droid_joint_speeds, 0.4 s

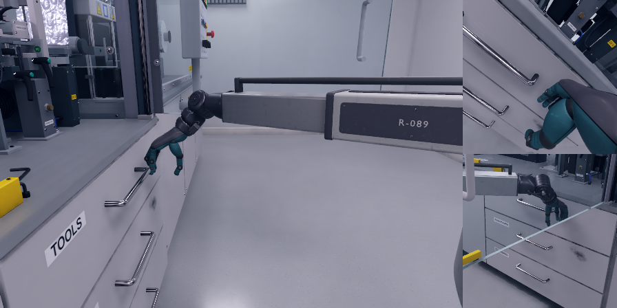R joints -6 88 264 28 -58 -48, 864 172 275, 3 3 -100, 71 70 5, 58, tips 15 12 122, 21 86 123, 4 83 123, -12 84 120, -28 89 104. Torso joints 355. Camera 92 663 597, 68 -68 -29, -71 -71 0

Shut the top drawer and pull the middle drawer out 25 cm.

[-0.07, -0.30, -0.168, 0.48, 0.54, -0.39, 0.52, 0.000, 0.000, 0.000, 0.000, -0.021, 0.000, 0.000, -0.008, 0.000, 0.000, -0.012, 0.000, 0.002, -0.025, 0.005, 0.000]
